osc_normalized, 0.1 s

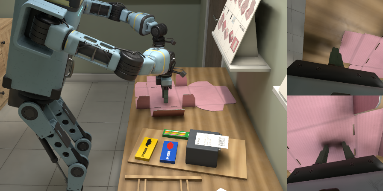R 513 -48 19, 0 0 -100, 1 -100 0, 44. L 515 279 54, 1 -3 -100, 0 -100 3, 0. Base. Camera 344 -1471 770, 4 89 -46, 100 -5 -1

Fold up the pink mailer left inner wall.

[-0.006, 0.001, -0.005, 0.000, 0.000, 0.000, 0.21, 0.000, 0.003, -0.014, 0.000, 0.000, 0.000, 1.00, 0.000, 0.000, 0.000]
